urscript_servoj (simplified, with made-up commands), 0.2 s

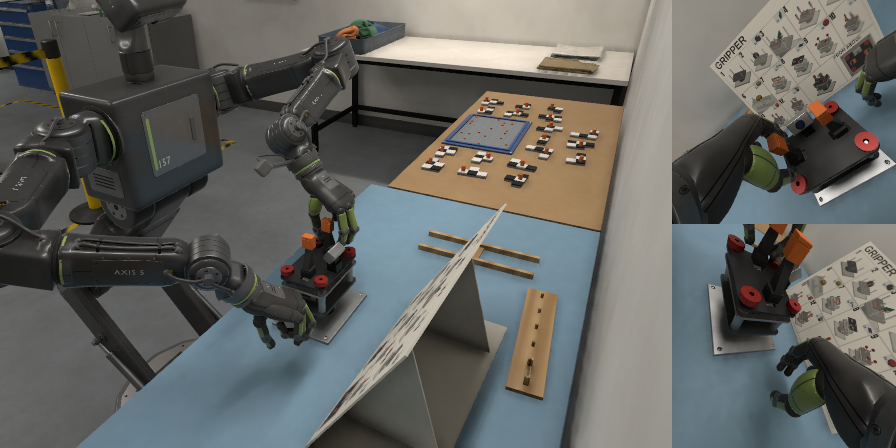R joints 84 58 -96 99 90 -42 -8, 512 -213 58, 0 0 -100, 67 74 0, 30, tips 15 24 124, 24 69 125, 6 69 125, -10 40 66, -21 39 59. L joints 108 17 -109 106 64 -72 95, 491 -5 146, 0 0 -100, -100 3 0, 28, tips 15 -25 124, 24 -68 126, 6 -68 125, -10 -40 66, -21 -39 60. Torso joints 375. Base. Camera 930 -748 673, -43 75 -50, 87 49 -2
right: servoj([1.4668, 1.0117, -1.6837, 1.7356, 1.5688, -0.7390, -0.1472])
right: rq_move(175)
right: set_thumb([0.015, 0.024, 0.124])
right: set_index([0.024, 0.069, 0.125])
right: set_middle([0.006, 0.069, 0.125])
right: set_ring([-0.010, 0.040, 0.066])
right: set_little([-0.021, 0.039, 0.059])
left: servoj([1.8837, 0.2905, -1.8951, 1.8458, 1.1250, -1.2609, 1.6493])
left: rq_move(181)
left: set_thumb([0.015, -0.025, 0.124])
left: set_index([0.024, -0.068, 0.126])
left: set_middle([0.006, -0.068, 0.125])
left: set_ring([-0.010, -0.040, 0.066])
left: set_little([-0.021, -0.039, 0.060])
set_torso([0.375])
set_base([0.000, 0.000, 0.0000])

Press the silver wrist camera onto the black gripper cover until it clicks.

right: rq_move(173)
right: set_index([0.023, 0.069, 0.125])
right: set_middle([0.006, 0.070, 0.125])
left: servoj([1.8788, 0.2767, -1.8924, 1.8329, 1.1269, -1.2619, 1.6453])
left: set_thumb([0.015, -0.026, 0.124])
left: set_ring([-0.010, -0.040, 0.065])
left: set_little([-0.020, -0.039, 0.060])
set_base([0.000, 0.000, -0.0001])
